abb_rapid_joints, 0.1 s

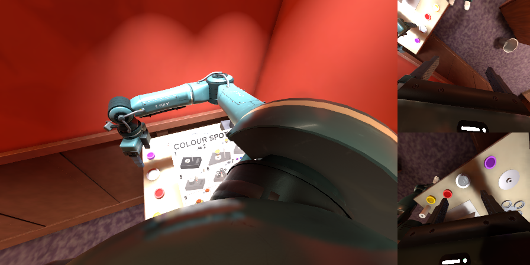R joints 79 41 -87 105 -99 89 23, 443 -162 164, -1 -1 -100, 65 -76 0, 76. L joints 128 34 -94 86 -59 109 -124, 435 165 490, 0 0 -100, 0 100 0, 110. Torso joints 504. Base. Head -50 44. Camera 82 -63 585, 46 -55 -70, -77 -64 0
T_ROB_R: MoveAbsJ [79.5,41.2,-87.1,104.6,-98.6,89.0,22.7], vmax, fine, tool0;
T_ROB_R: g_MoveTo 76.0;
T_ROB_L: MoveAbsJ [127.7,34.4,-94.0,86.0,-59.3,108.9,-124.3], vmax, fine, tool0;
T_ROB_L: g_MoveTo 110.0;
Set_torso [504.0];
Set_base [0.0,0.0,0.0];
Set_head [-50.0,44.2];

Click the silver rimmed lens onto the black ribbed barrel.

T_ROB_R: MoveAbsJ [74.0,40.5,-89.8,102.3,-104.2,83.4,22.2], vmax, fine, tool0;
Set_base [0.0,0.1,0.0];
